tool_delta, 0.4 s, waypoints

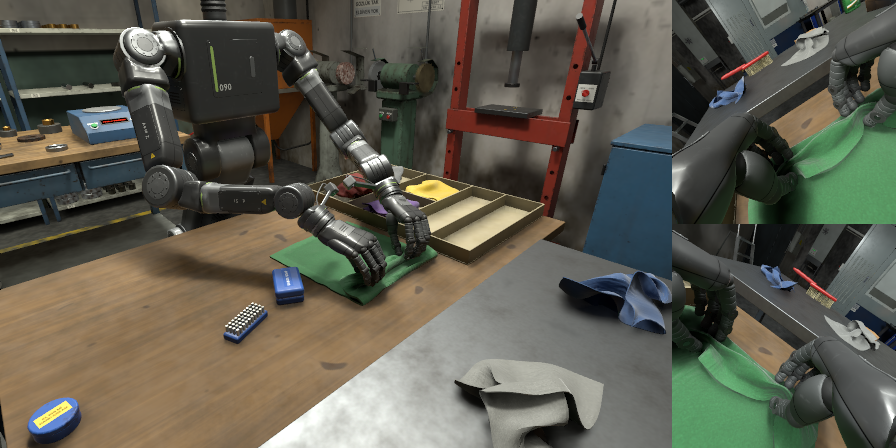R 67 442 708, 34 94 -3, 79 -31 -54, 17, tips 15 31 125, 21 63 125, 4 63 125, -13 63 122, -27 65 110. L 151 443 797, 3 94 -35, -55 31 77, 17, tips 14 -31 124, 21 -62 125, 4 -63 125, -13 -63 121, -27 -65 109. Base. Camera 1272, -1 42 91, 100 2 0

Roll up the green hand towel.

R499503493504500501506t500497500i500503500m500503500r500504500l500503500 L499496493496499498506t501503500i500497500m500497500r500496500l500497500 B500500500
